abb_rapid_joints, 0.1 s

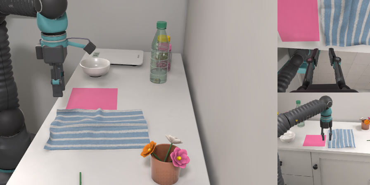R joints 41 -5 89 0 96 -47, 348 -248 76, 1 0 -100, 11 -99 0, 30. Torso joints 150. Camera 595 -1049 460, -3 90 -43, 100 5 3
MoveAbsJ [41.0,-5.2,89.1,0.4,95.9,-47.3], vmax, fine, tool0;
g_MoveTo 29.5;
Set_torso [149.5];

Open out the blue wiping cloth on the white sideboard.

MoveAbsJ [40.3,-4.4,91.4,-0.1,92.9,-47.6], vmax, fine, tool0;
